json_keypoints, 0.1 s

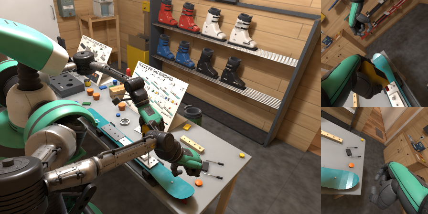R 299 -477 227, 2 -1 -100, 92 -38 2, 6, tips 17 32 107, 18 63 108, 6 44 74, -10 40 66, -21 39 59. L 342 -257 215, 0 -3 -100, 2 100 -3, 36, tips 15 -21 124, 21 -72 125, 4 -71 125, -13 -63 121, -28 -68 109. Base. Camera -129 -749 817, 61 57 -55, 70 -71 5
{"right": {"points": [297.6, -476.5, 347.0, 287.3, -472.2, 226.8, 311.7, -482.3, 227.2], "thumb": [17.3, 31.7, 106.8], "index": [17.8, 62.5, 107.6], "middle": [6.3, 43.7, 74.3], "ring": [-9.7, 40.3, 65.7], "little": [-21.0, 39.1, 59.5]}, "left": {"points": [342.2, -253.8, 334.8, 342.5, -229.1, 214.1, 341.4, -284.6, 215.6], "thumb": [15.4, -20.9, 124.3], "index": [20.7, -71.7, 125.3], "middle": [4.3, -71.4, 124.9], "ring": [-12.6, -63.5, 121.4], "little": [-27.8, -67.6, 109.5]}, "base": [0.0, 0.0, 0.000]}

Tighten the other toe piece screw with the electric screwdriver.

{"right": {"points": [298.5, -477.4, 346.4, 288.4, -473.1, 226.2, 312.2, -482.9, 226.6], "thumb": [17.4, 32.3, 106.9], "index": [17.6, 62.7, 107.4], "middle": [6.3, 43.9, 74.5], "ring": [-9.8, 40.3, 65.7], "little": [-21.6, 38.9, 59.6]}, "left": {"points": [342.9, -254.0, 327.5, 342.9, -236.4, 207.1, 342.0, -276.9, 208.0], "thumb": [18.7, -57.3, 111.4], "index": [20.1, -49.8, 118.6], "middle": [4.6, -58.5, 120.2], "ring": [-12.5, -62.7, 121.2], "little": [-27.7, -67.5, 109.4]}}
